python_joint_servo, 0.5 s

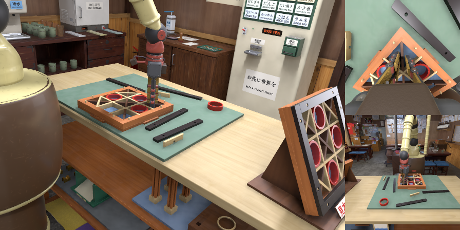R joints 15 19 45 86 0 30 29, 553 -143 49, 0 0 -100, -71 -71 0, 17. Torso joints 282. Base. Camera -249 -889 507, 71 56 -42, 65 -76 8
arm.servo_j([0.269, 0.329, 0.789, 1.495, 0.000, 0.519, 0.514])
arm.gripper.move(0.017)
torso.move(0.282)
base.move(0.000, 0.000, 0.000)

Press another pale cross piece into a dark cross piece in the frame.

arm.servo_j([0.228, 0.317, 0.739, 1.468, -0.001, 0.608, 0.623])
arm.gripper.move(0.022)
